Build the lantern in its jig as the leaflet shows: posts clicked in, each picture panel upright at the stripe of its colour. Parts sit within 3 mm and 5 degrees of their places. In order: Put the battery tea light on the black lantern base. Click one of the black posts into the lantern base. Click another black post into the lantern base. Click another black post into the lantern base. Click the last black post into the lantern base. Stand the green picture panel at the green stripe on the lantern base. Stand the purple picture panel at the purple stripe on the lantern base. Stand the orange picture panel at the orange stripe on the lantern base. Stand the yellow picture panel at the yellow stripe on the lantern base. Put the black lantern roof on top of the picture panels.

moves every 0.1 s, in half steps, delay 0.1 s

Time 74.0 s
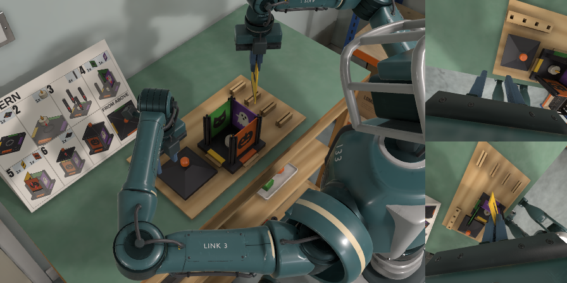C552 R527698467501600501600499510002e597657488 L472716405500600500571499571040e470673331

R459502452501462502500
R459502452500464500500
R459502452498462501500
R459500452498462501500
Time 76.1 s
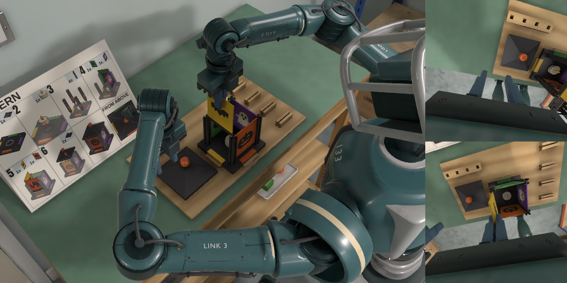C552 R505704442500600501570499572002e573661473 L472716405500600500571499571040e470673331

R500502500
hold
hold
R500530500
R500560500
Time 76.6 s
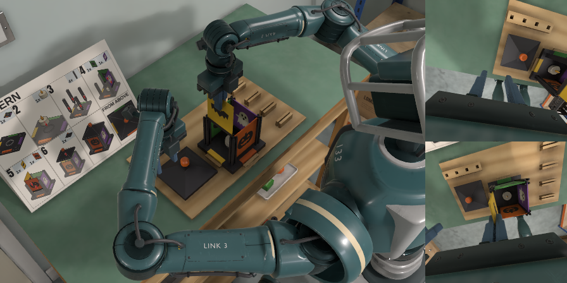C552 R505705442500600501570499572002e573662473 L472716405500600500571499571040e470673330

R501580502e500532512
R501586502
R500586500
R500576500
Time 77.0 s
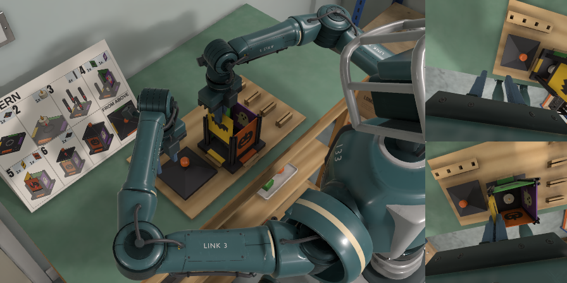C552 R505721442500600501569499572002e573668475 L472716405500600501571499571040e470672331

R500554500
R500532500
R500514500
R500504500
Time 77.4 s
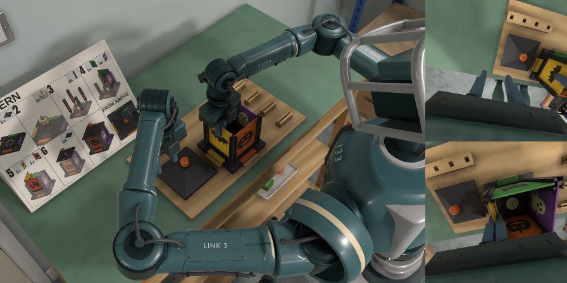C552 R505733442500600501569499572002e572675476 L472716405500600500571499571040e470672331

hold
hold
R500500500500500500515
R500500500500500500508
hold
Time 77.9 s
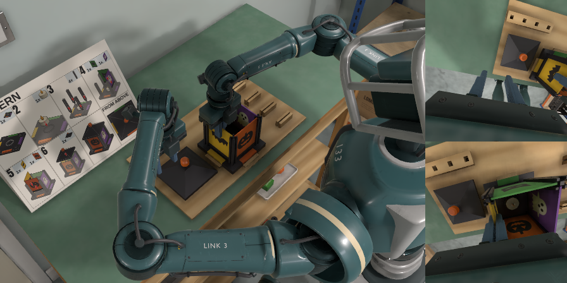C552 R505733442500600501569499572007e572675476 L472716405500600500571499571040e470672331

hold
R500484500500500500512
R500456500
R511436512
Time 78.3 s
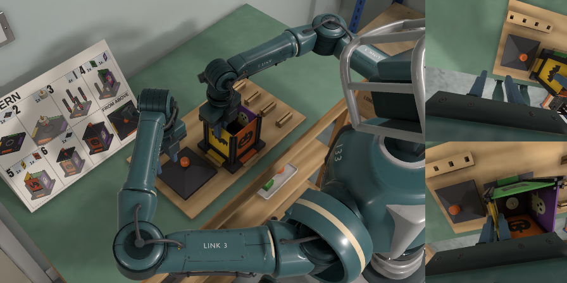C552 R505731442500600501569499572015e572675476 L472716405500600500571499571040e470672330

R533434534
R555448556
R571470572
R577486578
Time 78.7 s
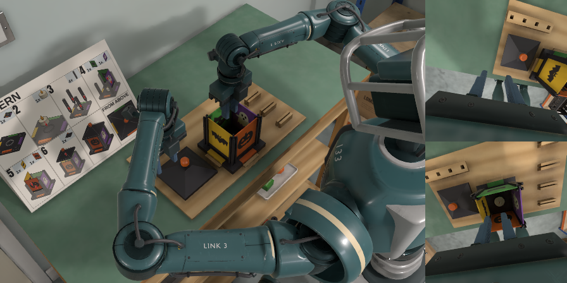C552 R513719451499600501569499572022e579668481 L472716405500600501571499571040e470672330

R581492581
R581492581e595496540 L504506511
R581492581 L513518531
R581490581 L522534554
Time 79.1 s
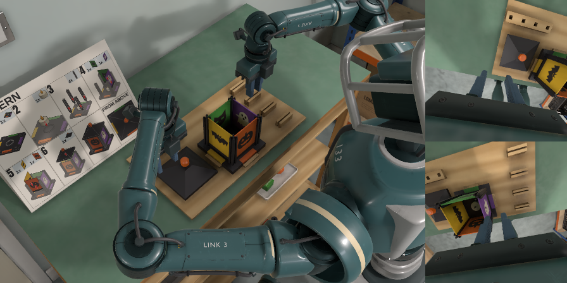C552 R530717468499600501569500572022e599668492 L473717407500600501571499571040e470673331

R581490581 L528544574
R579492582 L531554579500498500500
R578492580 L529564571
R569492569 L521566553
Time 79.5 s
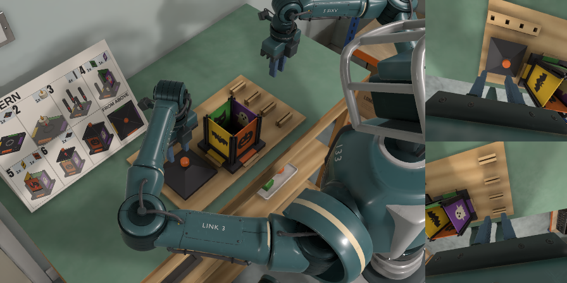C552 R547715486500600501569500572022e619670497 L479727422501600500570500571040e469675345

R553494553e555500499 L511558528e503518526
R535496533 L505540509
hold
L500504500
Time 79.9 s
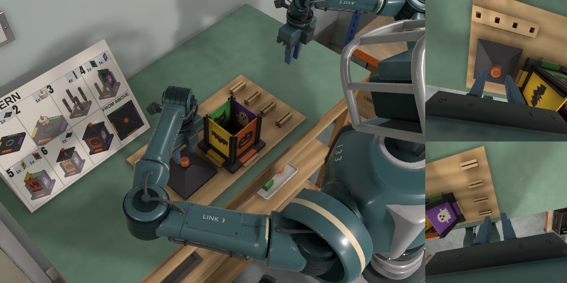C552 R557714496500600501570500572022e632671497 L481738427501600500570499571040e470680353

hold
R500500500
L500510500
L500528500
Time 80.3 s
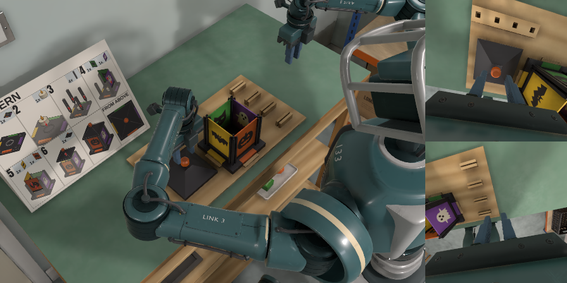C552 R557713496500600501569499572022e632671497 L481738428501600500570499571040e470680353

L499538498
L497538499
L498528501500500500460
L501516502
